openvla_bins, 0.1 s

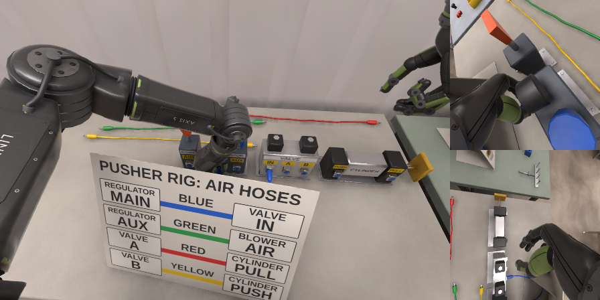R 322 -102 418, -36 31 88, 68 73 3, 25, tips 16 26 124, 23 67 125, 6 67 125, -10 40 66, -21 39 60. L -18 62 639, 31 59 75, 95 -12 -30, 12, tips 14 -34 125, 24 -61 125, 6 -61 125, -10 -43 56, -22 -42 51. Base. Camera 601, 0 -61 -79

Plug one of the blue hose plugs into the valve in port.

128 128 128 128 128 128 67 128 128 128 128 128 128 128 128 128 128 128 128 128 128 128 128 130 127 128 128 128 49 128 129 128 128 127 128 128 127 128 128 128 128 128 128 128 128 128 128
